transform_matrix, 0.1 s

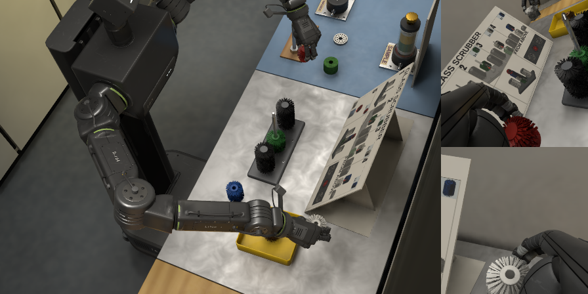R 685 -215 150, 10 53 -84, 99 -16 1, 46, tips 12 8 104, 20 67 105, 5 67 105, -8 36 47, -18 35 43. L 468 277 202, 0 0 -100, -80 60 0, 34, tips 12 -14 104, 20 -61 105, 4 -61 105, -9 -36 47, -18 -35 42. Base. Camera 889 -799 1555, -32 43 -84, 90 42 -13
right matrix: 0.133 0.986 0.098 0.685 0.829 -0.165 0.535 -0.215 0.544 0.010 -0.839 0.150; gripper: 0.046; thumb: 0.012 0.008 0.104; index: 0.020 0.067 0.105; middle: 0.005 0.067 0.105; ring: -0.008 0.036 0.047; little: -0.018 0.035 0.043
left matrix: -0.597 -0.802 0.000 0.468 -0.802 0.597 -0.002 0.277 0.002 -0.001 -1.000 0.202; gripper: 0.034; thumb: 0.012 -0.014 0.104; index: 0.020 -0.061 0.105; middle: 0.004 -0.061 0.105; ring: -0.009 -0.036 0.047; little: -0.018 -0.035 0.042
base: 0.000 0.000 0.000

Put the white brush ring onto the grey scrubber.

right matrix: 0.094 0.994 0.063 0.642 0.832 -0.114 0.543 -0.206 0.547 0.002 -0.837 0.183; gripper: 0.032; thumb: 0.015 0.033 0.100; index: 0.019 0.054 0.103; middle: 0.004 0.055 0.102; ring: -0.009 0.035 0.047
left matrix: -0.597 -0.802 0.000 0.468 -0.802 0.597 -0.001 0.276 0.001 -0.001 -1.000 0.203; gripper: 0.019; thumb: 0.014 -0.042 0.096; index: 0.019 -0.049 0.102; middle: 0.005 -0.048 0.101; little: -0.018 -0.035 0.043
